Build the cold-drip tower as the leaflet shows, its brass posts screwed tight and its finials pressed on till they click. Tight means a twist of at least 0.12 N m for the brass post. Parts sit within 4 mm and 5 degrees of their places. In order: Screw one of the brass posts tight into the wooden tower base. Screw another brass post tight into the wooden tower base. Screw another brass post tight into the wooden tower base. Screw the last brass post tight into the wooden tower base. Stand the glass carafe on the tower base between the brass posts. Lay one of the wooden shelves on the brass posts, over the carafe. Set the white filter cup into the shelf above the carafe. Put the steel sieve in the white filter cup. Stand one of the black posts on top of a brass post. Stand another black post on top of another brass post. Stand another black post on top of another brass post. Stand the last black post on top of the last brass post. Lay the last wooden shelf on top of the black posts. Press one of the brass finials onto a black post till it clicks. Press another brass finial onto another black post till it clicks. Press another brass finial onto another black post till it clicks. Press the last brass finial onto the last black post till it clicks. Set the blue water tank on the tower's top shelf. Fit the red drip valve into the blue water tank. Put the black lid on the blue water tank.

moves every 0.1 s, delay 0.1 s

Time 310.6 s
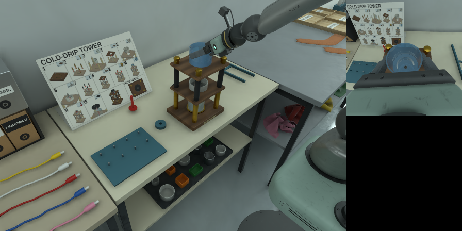C541 R526602453436558551562500578086e615513373

R500505501
R500505500
R500505499
hold
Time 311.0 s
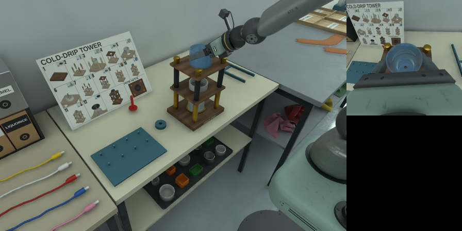C541 R526603453436557551562500578086e614513374

R500500500500500500500
hold
hold
hold
hold
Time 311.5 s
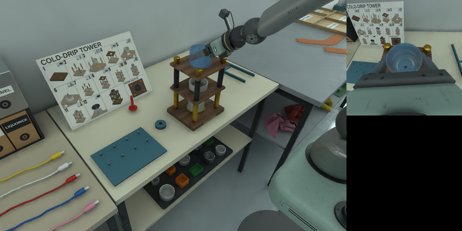C541 R526603453436557551562500578086e614513374

hold
R500500500500500499518
hold
R500500500
hold
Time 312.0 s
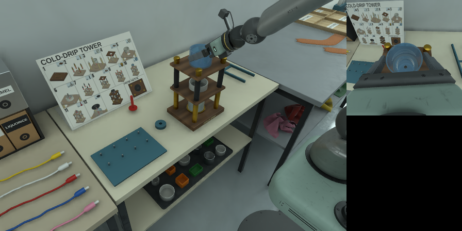C541 R526603453436557551562499578104e614513374

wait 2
R509492493
R518484486
R524480480
R522482479
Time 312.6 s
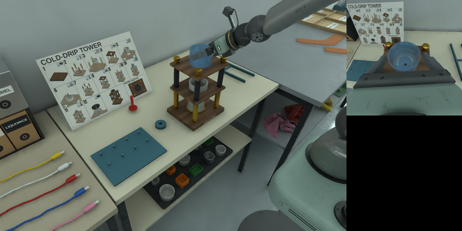C541 R530600450436557551562500578104e619512369

R510487481498500499500
R497492486498500497500
R491494489498500497500
R492494488498500497500
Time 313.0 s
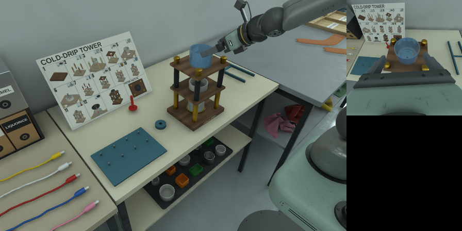C541 R535594442437559551562499578104e630511362

R490495487497500497500
R475498484495500495500
R460501480494500492460
R452503479493500491460
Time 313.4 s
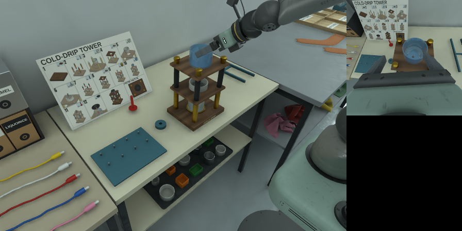C541 R529591437441565548563500578104e631511365

R452503480493500491460
R464504486495500493474
R477507494496499496500e475504504
R484507499497499498500e482504508
